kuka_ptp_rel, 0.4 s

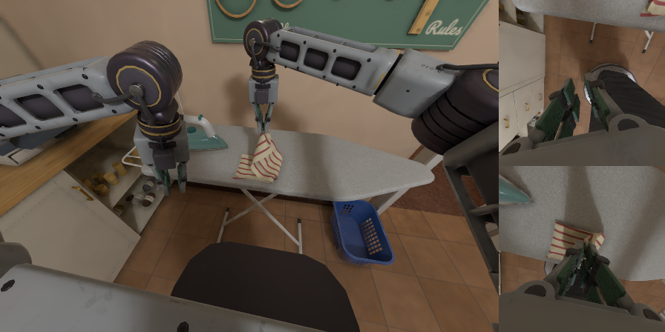R joints 105 8 -91 70 -78 99 -119, 593 50 1047, 1 -6 -100, 2 -100 6, 7. L joints 107 66 -81 140 -68 110 -76, 319 231 1042, -2 18 -98, 45 -88 -17, 20. Torso joints 256. Camera 103 15 1346, 69 12 -71, 17 -99 0

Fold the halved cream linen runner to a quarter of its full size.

R: PTP_REL {A1 -0.01, A2 0.06, A3 0.00, A4 0.01, A5 -0.01, A6 0.01, A7 -0.05}
R: GRIP(6.4)
